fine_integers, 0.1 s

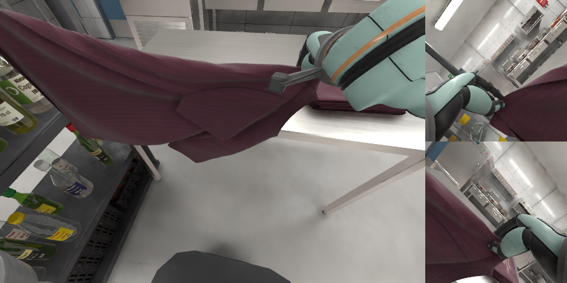R 507 -79 267, 41 0 -91, 91 0 41, 0, tips 13 37 102, 17 49 105, 5 48 105. L 456 509 388, 54 0 -84, -84 0 -54, 0, tips 14 -36 103, 18 -48 106, 1 -45 105. Base. Head 12 42. Camera 180 19 468, 57 15 -81, 20 -98 -4
50724,-7893,26744,19849,19849,4288,0,1323,3718,10209,1688,4850,10483,508,4820,10461,45592,50853,38841,-18982,19017,-5505,0,1383,-3566,10344,1796,-4796,10577,113,-4485,10454,0,0,0,2092,7347

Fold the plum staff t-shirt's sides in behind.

50637,-8056,25977,19890,19895,4174,0,1734,6344,8638,1663,2677,9359,443,3732,9903,45746,51093,35796,-19243,19290,-5126,0,1771,-6643,8521,1586,-2308,9266,388,-3453,9891,-14,1,0,2096,7347
